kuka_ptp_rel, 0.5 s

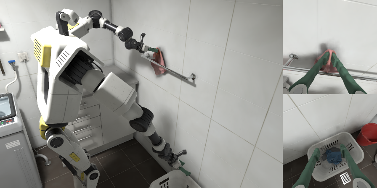R joints 60 32 -122 38 7 -17 -50, 589 -527 643, 61 -18 -77, -29 -96 0, 74. L joints 125 17 -117 93 -46 -49 -23, 789 125 1278, 94 0 -34, 0 -100 -1, 4. Torso joints 554. Camera -217 -1198 1776, 48 73 -48, 84 -54 1

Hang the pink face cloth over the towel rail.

R: PTP_REL {A1 -0.10, A2 -0.15, A3 0.03, A4 -0.35, A5 -0.04, A6 0.20, A7 0.06}
L: PTP_REL {A1 -5.33, A2 1.22, A3 1.54, A4 6.22, A5 -6.82, A6 -2.31, A7 6.09}
L: GRIP(0.0)
